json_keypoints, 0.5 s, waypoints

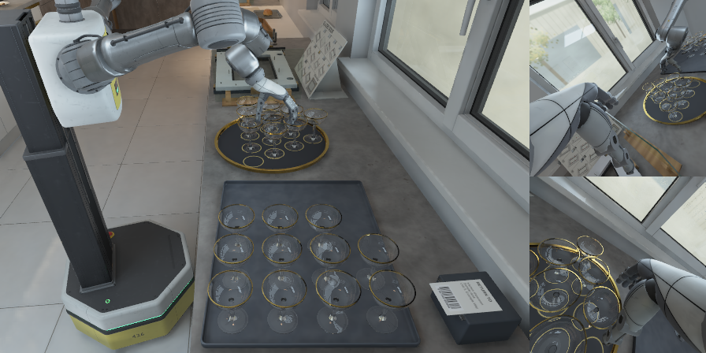R 611 -197 156, 0 0 -100, 93 -38 0, 95, tips 10 -5 134, 25 106 135, 7 107 135, -11 107 131. L 517 348 384, 23 -21 -95, -71 63 -31, 104, tips 9 10 133, 25 -112 135, 6 -113 135, -11 -113 131. Base. Camera 227 -1237 704, 26 77 -58, 95 -32 0
{"right": {"points": [611.7, -197.1, 276.2, 557.8, -175.3, 156.5, 664.7, -218.7, 156.0], "thumb": [9.5, -5.0, 133.6], "index": [24.8, 106.4, 135.3], "middle": [6.8, 106.7, 135.3], "ring": [-11.3, 107.3, 131.4]}, "left": {"points": [489.4, 372.8, 498.4, 473.2, 386.8, 365.1, 560.9, 308.6, 403.6], "thumb": [8.8, 9.9, 133.1], "index": [24.9, -112.5, 134.8], "middle": [6.5, -112.6, 135.3], "ring": [-11.3, -113.2, 131.3]}, "base": [0.0, 0.0, 0.000]}

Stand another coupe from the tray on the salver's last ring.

{"right": {"points": [611.3, -202.4, 278.6, 553.8, -179.0, 158.9, 667.3, -226.2, 158.3], "thumb": [8.5, -9.0, 133.1], "index": [24.8, 110.9, 135.3], "middle": [6.8, 111.7, 135.3], "ring": [-11.3, 112.3, 131.4]}, "left": {"points": [489.6, 372.9, 498.3, 473.4, 387.0, 365.0, 561.2, 308.8, 403.4], "middle": [6.5, -112.5, 135.3]}, "base": [0.1, 0.1, 0.000]}
